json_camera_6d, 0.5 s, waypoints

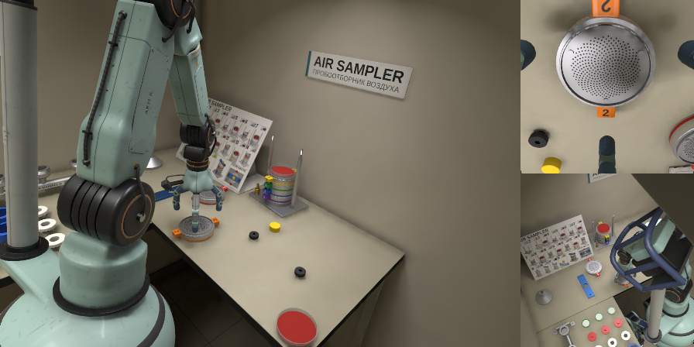R -186 117 916, -10 90 43, -11 -44 89, 127, tips 0 -72 147, 61 36 147, -62 36 147. Base. Camera 586, 10 -89 -43
{"arm": {"position": [-0.186, 0.117, 0.916], "rotation": [-0.989, -0.038, -0.143, -0.112, -0.441, 0.891], "gripper": 0.127, "thumb": [0.000, -0.072, 0.147], "index": [0.061, 0.036, 0.147], "middle": [-0.062, 0.036, 0.147]}, "base": [0.000, 0.000, 0.000]}

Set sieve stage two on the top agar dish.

{"arm": {"position": [-0.188, 0.121, 0.916], "rotation": [-0.989, -0.041, -0.145, -0.112, -0.439, 0.892], "gripper": 0.127, "thumb": [0.000, -0.071, 0.147], "index": [0.062, 0.036, 0.147], "middle": [-0.062, 0.036, 0.147]}, "base": [0.000, 0.000, 0.000]}
